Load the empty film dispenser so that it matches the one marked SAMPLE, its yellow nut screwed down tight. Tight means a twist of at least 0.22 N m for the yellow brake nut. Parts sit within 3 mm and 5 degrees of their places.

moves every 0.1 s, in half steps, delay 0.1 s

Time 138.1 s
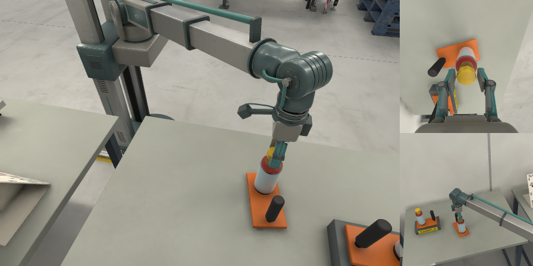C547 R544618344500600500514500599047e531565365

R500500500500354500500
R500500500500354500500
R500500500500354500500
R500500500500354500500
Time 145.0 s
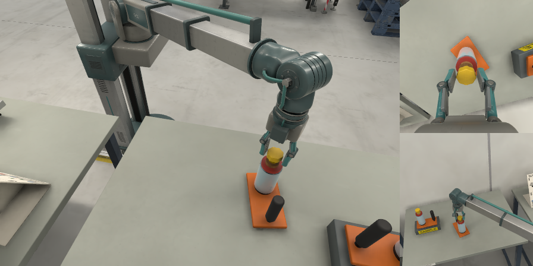C547 R544618344500600500586500448046e531565365

R500500500500354500500
R500500500500354500500
R500500500500354500500
R500500500500356500500
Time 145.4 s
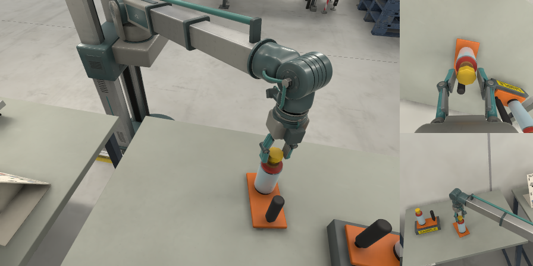C547 R544618344500600500596500528046e531565365

R500500500500356500500
R500500500500356500500
R500500500500354500500
R500500500500354500500
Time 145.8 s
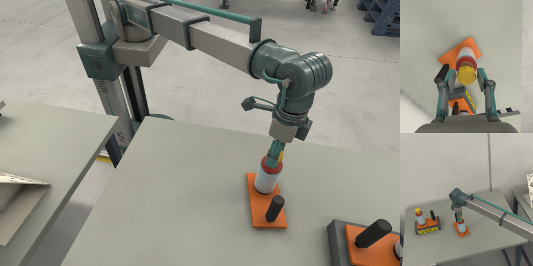C547 R544618344500600500545500590046e531565365

R500500500500354500500
R500500500500354500500
R500500500500354500500
R500500500500354500500
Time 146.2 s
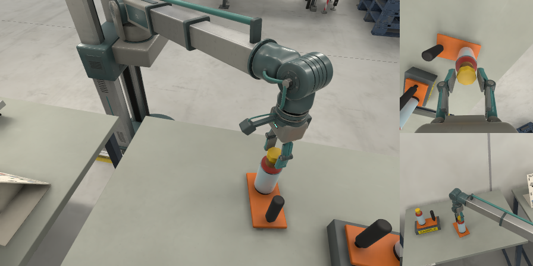C547 R544618344500600500464500593046e531565365

R500500500500356500500
R500500500500356500500
R500500500500356500500
R500500500500362500500
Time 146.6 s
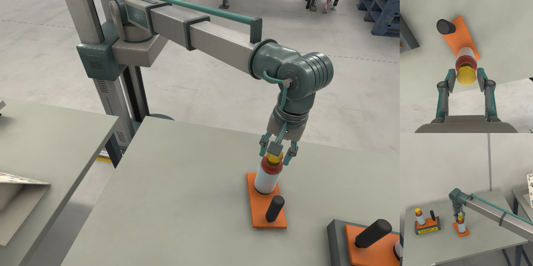C547 R544618344500600500407499537046e531565365

R500500500500400500500
R500500500500444500500
hold
R500500500501496498486
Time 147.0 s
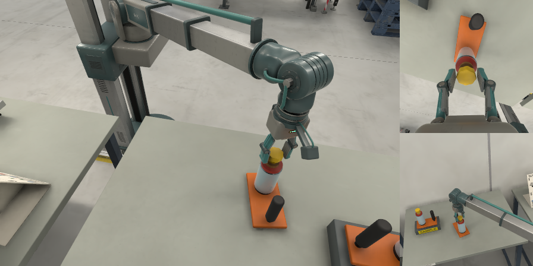C547 R544618344499600500403499475046e531565365

hold
hold
R500500500500500500500
hold
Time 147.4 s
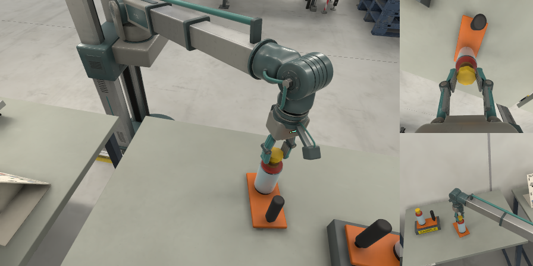C547 R544618344500600501404500473039e531565365

hold
R500500500500508500494
R500500500500546500500
R500500500500590500500
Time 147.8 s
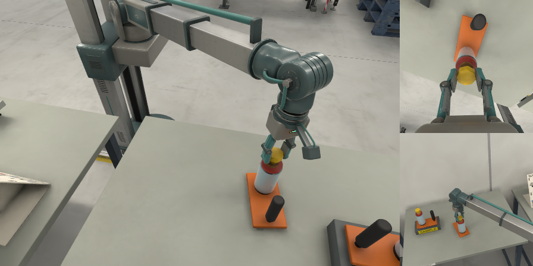C547 R544618344500600501403500475038e531565365

R500500500499626502500
R500500500499640502500
R500500500499644502500
R500500500500644500500
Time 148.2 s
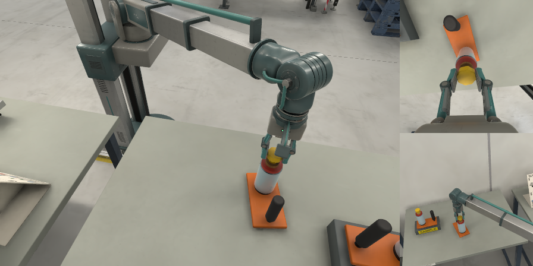C547 R544618344500600500409500541038e531565365

R500500500500646500500
R500500500500646500500
R500500500500646500500
R500500500500646500500
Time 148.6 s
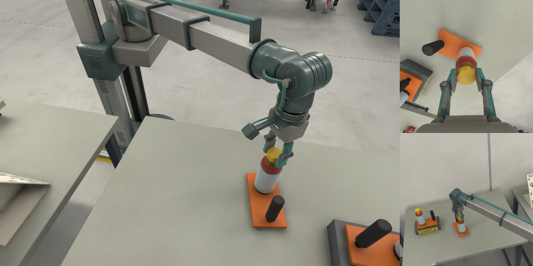C547 R544618344500600500469500595038e531565365

R500500500500646500500
R500500500500646500500
R500500500500646500500
R500500500500646500500
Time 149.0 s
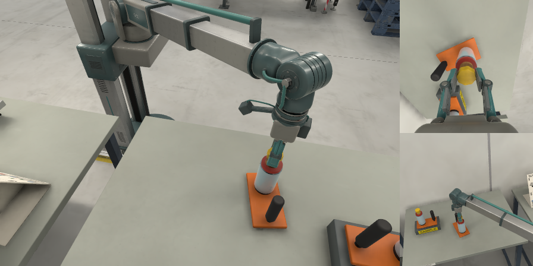C547 R544618344500600500549500587038e531565365

R500500500500646500500
R500500500500646500500
R500500500500646500500
R500500500500644500500
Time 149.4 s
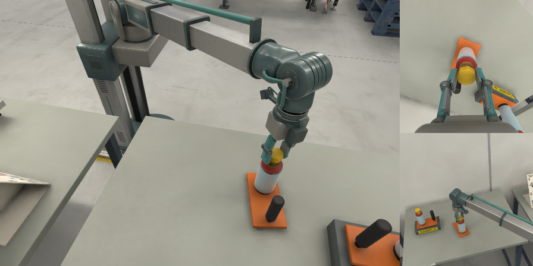C547 R544618344500600500597500523038e531565365

R500500500500644500500
R500500500500646500500
R498500499500646500500
R498500499500646500500
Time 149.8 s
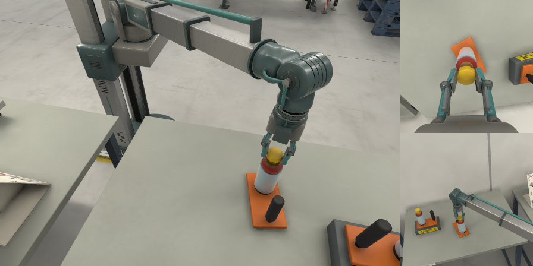C547 R544618344500600500583500445038e531565365

R498500499500646500500
R500500500500646500500
R500500500500646500500
R500500500500646500500
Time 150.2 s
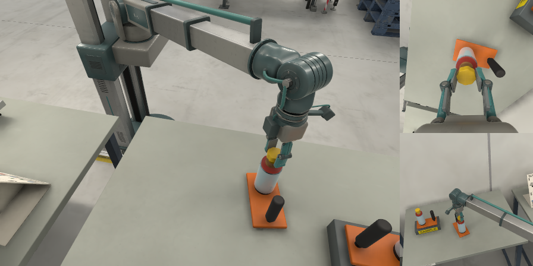C547 R544618344500600500516500401038e531565365

R500500500500646500500
R500500500500638500500
R500500500500600500500
hold
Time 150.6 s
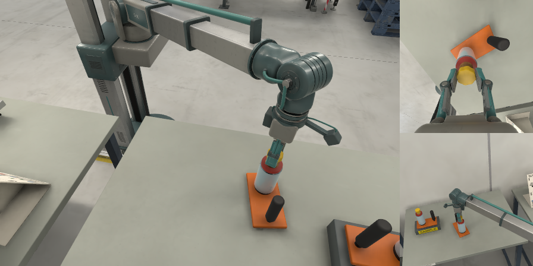C547 R544618344500600500439500420038e531565365

hold
hold
hold
hold
R500500500500500500510
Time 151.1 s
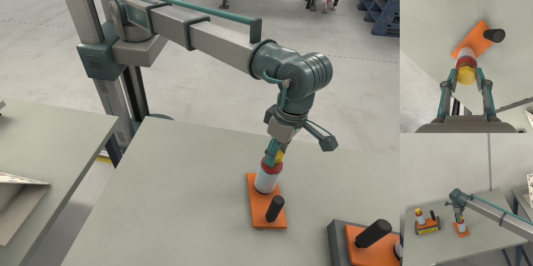C547 R544618344500600500428500430038e531565365

R500500500500500500509
hold
hold
R500500500500476500500
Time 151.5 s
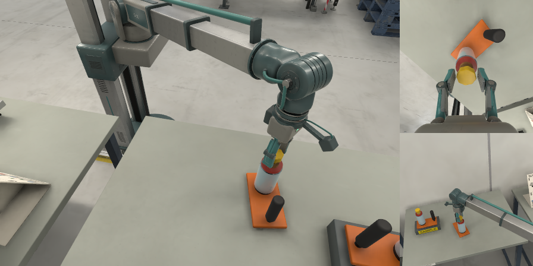C547 R544618344500600500428500430047e531565365

R500500500500432500500
R500500500500390500500
R500500500500366500500
R500500500500358500500
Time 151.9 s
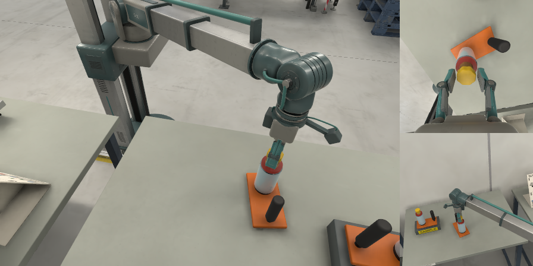C547 R544618344500600500460500408047e531565365

R500500500500356500500
R500500500500354500500
R500500500500354500500
R500500500500354500500
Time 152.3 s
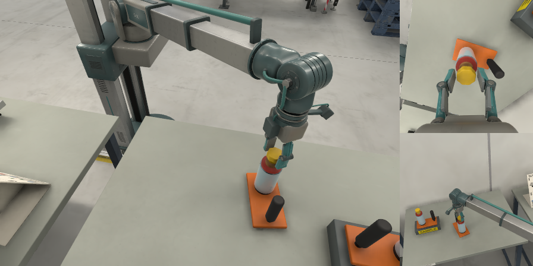C547 R544618344500600500540500408047e531565365

R500500500500354500500
R500500500500354500500
R500500500500354500500
R500500500500356500500
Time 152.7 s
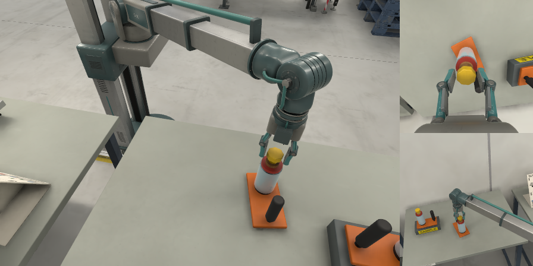C547 R544618344500600500594500467047e531565365

R500500500500356500500
R500500500500356500500
R500500500500354500500
R500500500500354500500
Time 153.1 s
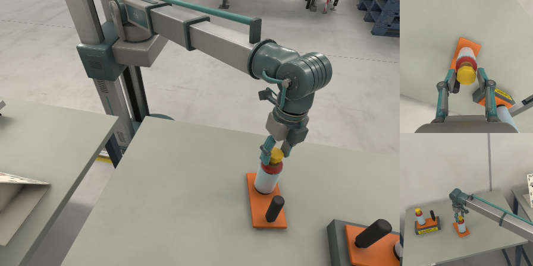C547 R544618344500600500588500547047e531565365

R500500500500354500500
R500500500500354500500
R500500500500354500500
R500500500500354500500
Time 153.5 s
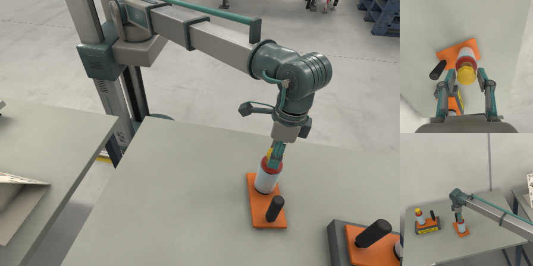C547 R544618344500600500525500597047e531565365

R500500500500356500500
R500500500500356500500
R500500500500356500500
R500500500500354500500
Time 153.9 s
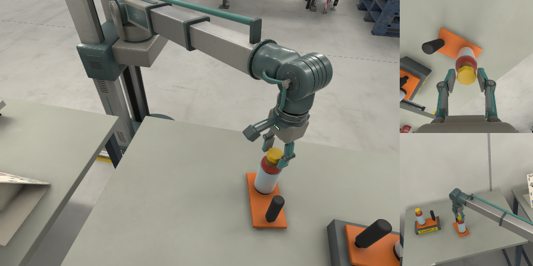C547 R544618344500600500446500584047e531565365

R500500500500354500500
R500500500500354500500
R500500500500354500500
R500500500500380500500
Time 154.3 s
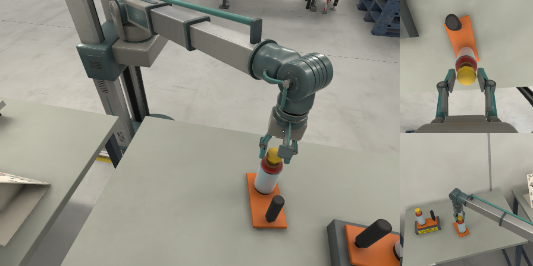C547 R544618344500600500402500517047e531565365

R500500500500424500500
hold
hold
R500500500500498500486
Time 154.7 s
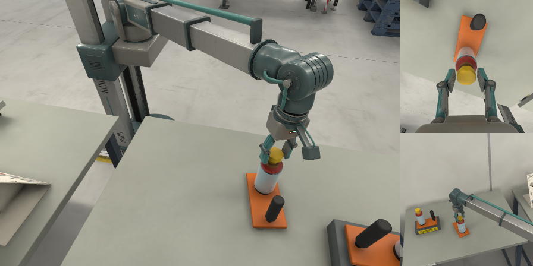C547 R544618344500600500403500474047e531565365

hold
hold
hold
hold
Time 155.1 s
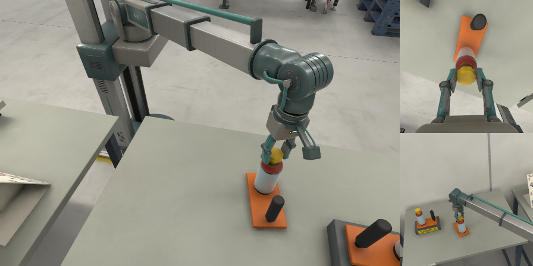C547 R544618344499600500404500474039e531565365

hold
R500500500498524499500
R500500500498568499493
R500500500500610500504
R500500500500634500500
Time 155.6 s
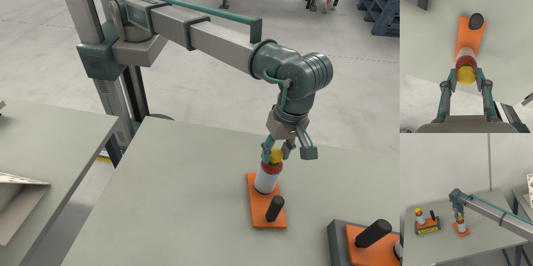C547 R544618344500600500401500485038e531565365

R500500500500642500500
R500500500500646500500
R500500500500646500500
R500500500500646500500
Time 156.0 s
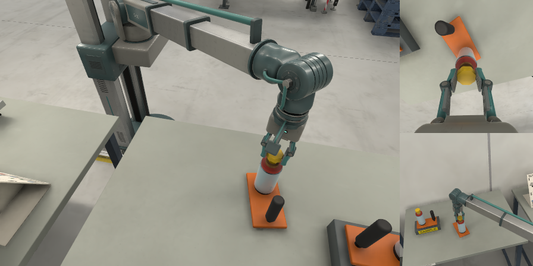C547 R544618344500600500419500559038e531565365

R500500500500646500500
R500500500500646500500
R500500500500646500500
R500500500500646500500
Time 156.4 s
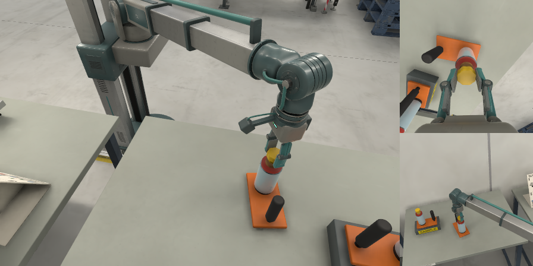C547 R544618344500600500489500599038e531565365

R500500500500646500500
R500500500500646500500
R500500500500646500500
R500500500500646500500
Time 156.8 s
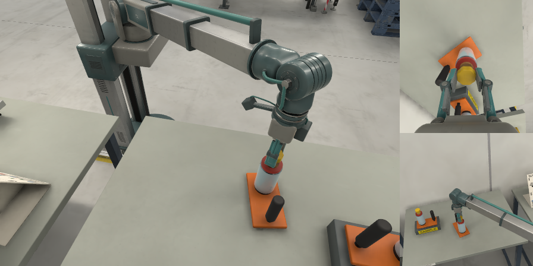C547 R544618344500600500566500575038e531566365

R500500500500644500500
R500500500500644500500
R500500500500646500500
R500500500500646500500
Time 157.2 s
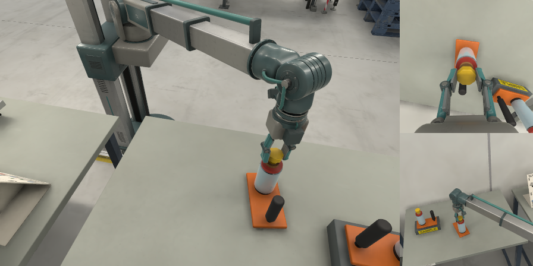C547 R544618344500600500600500503038e531566365

R500500500500646500500
R500500500502646501500
R498500499502646501500
R498500499502646501500
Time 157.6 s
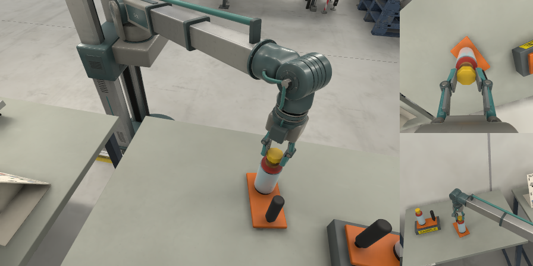C547 R544618344500600500570500429038e531566365

R498500499502646501500
R500500500502646501500
R500500500502646501500
R500500500502646501500
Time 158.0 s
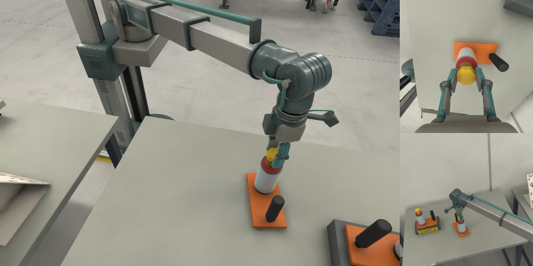C547 R544618344500600500495500400038e531566365

R500500500500620500500
R500500500500576500500
hold
hold
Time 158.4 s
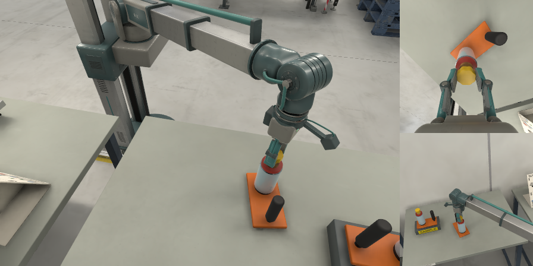C547 R544618344500600500431500427038e531566365

hold
hold
R500500500500500500510
R500500500500500500508
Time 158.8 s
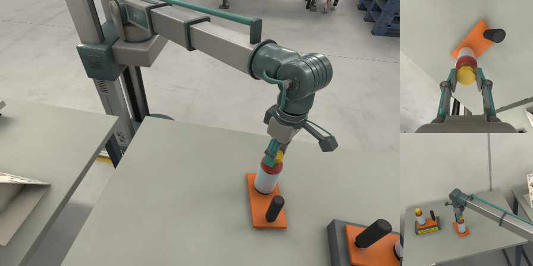C547 R544618344500600500428500430038e531566365

hold
hold
R500500500500494500500
R500500500500456500500
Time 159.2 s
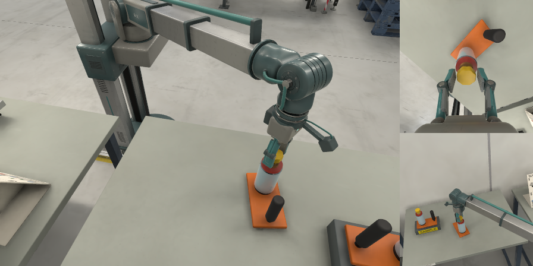C547 R544618344500600500428500430046e531566365

R500500500500410500500
R500500500500374500500
R500500500500360500500
R500500500500356500500
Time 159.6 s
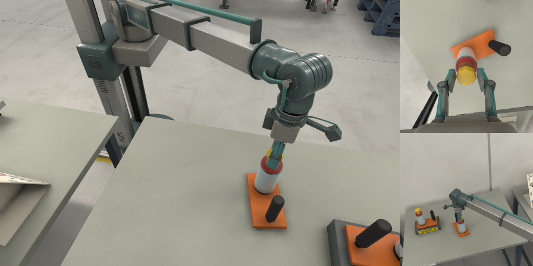C547 R544618344500600500469500405046e531566365

R500500500500354500500
R500500500500354500500
R500500500500354500500
R500500500500354500500
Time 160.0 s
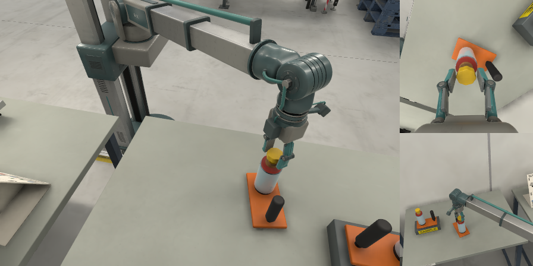C547 R544618344500600500549500413046e531566365

R500500500502354501500
R500500500502356501500
R500500500500356500500
R500500500500356500500
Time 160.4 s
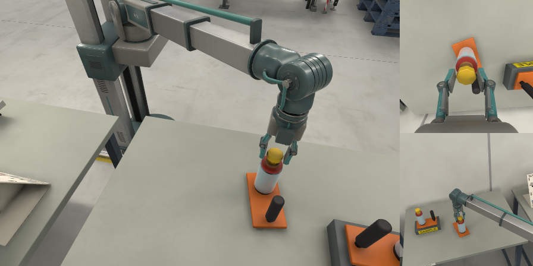C547 R544618344500600500597500477046e531566365

R500500500500354500500
R500500500500354500500
R500500500500354500500
R500500500500354500500
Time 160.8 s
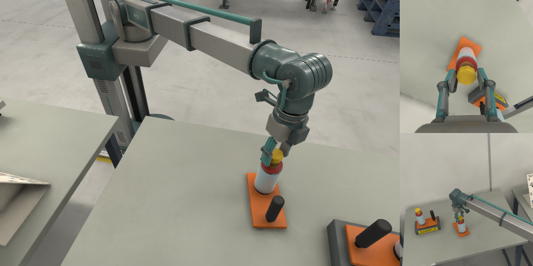C547 R544618344500600500583500556046e531566365

R500500500500354500500
R500500500500354500500
R500500500500354500500
R500500500500356500500
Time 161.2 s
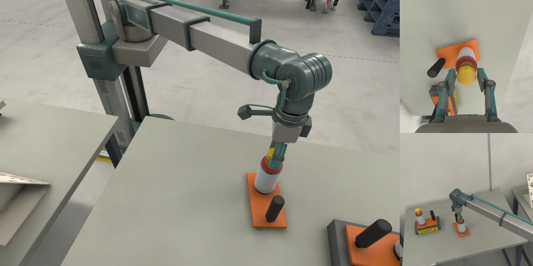C547 R544618344500600500515500599046e531566365

R500500500500356500500
R500500500500356500500
R500500500500354500500
R500500500500354500500
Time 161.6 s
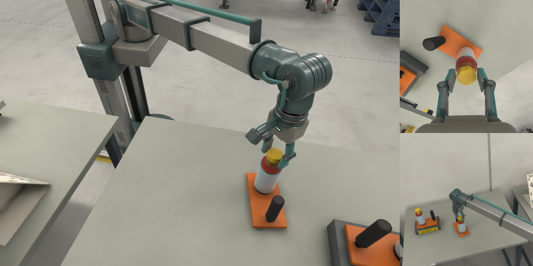C547 R544618344500600500438500578046e531566365

R500500500500354500500
R500500500500354500500
R500500500500362500500
R500500500500400500500
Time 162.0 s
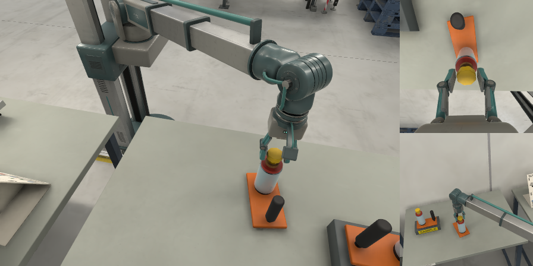C547 R544618344500600500400500507046e531566365

hold
R500500500500480500500
R500500500500496500482
hold
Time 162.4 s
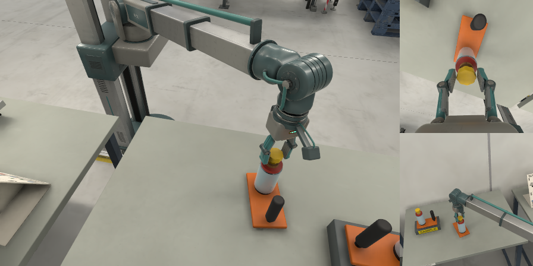C547 R544618344500600500404500473046e531566365

hold
hold
hold
hold
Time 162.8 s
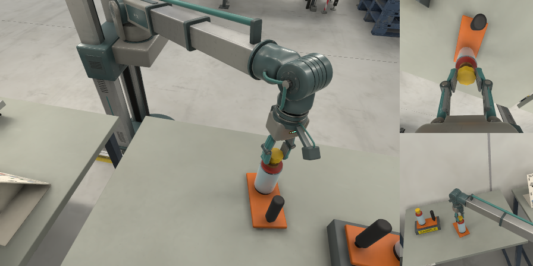C547 R544618344500600500404500474038e531566365

R500500500500508500500
R500500500500544500500
R500500500500586500500
R500500500500620500500
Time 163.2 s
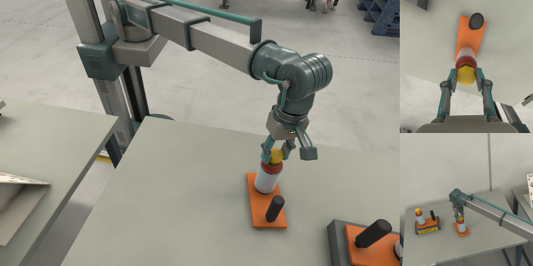C547 R544618344500600500401500485038e531566365

R500500500500632500500
R500500500500636500500
R500500500500638500500
R500500500500640500500
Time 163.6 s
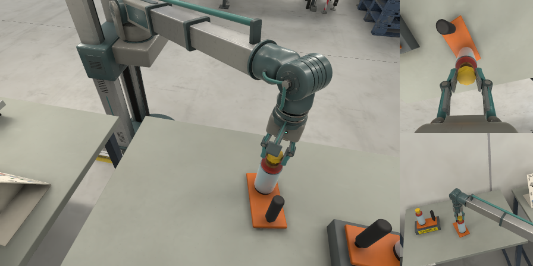C547 R544618344500600500417500555038e531566365

R500500500500640500500
R500500500500638500500
R500500500500638500500
R500500500500638500500
